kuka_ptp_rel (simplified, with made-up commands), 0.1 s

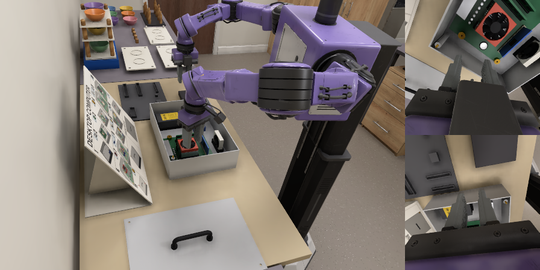R joints 75 62 100 118 -62 -110 -12, 441 -229 156, 0 0 -100, -98 -22 0, 24. L joints 113 37 54 116 -61 -74 41, 429 126 127, 1 -1 -100, -78 -63 0, 38. Torso joints 786. Base. Camera 515 856 740, -12 -77 -62, -99 9 8

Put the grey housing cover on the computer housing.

L: PTP_REL {A1 1.14, A2 3.60, A3 -2.23, A4 0.25, A5 -0.66, A6 -0.19, A7 2.68}
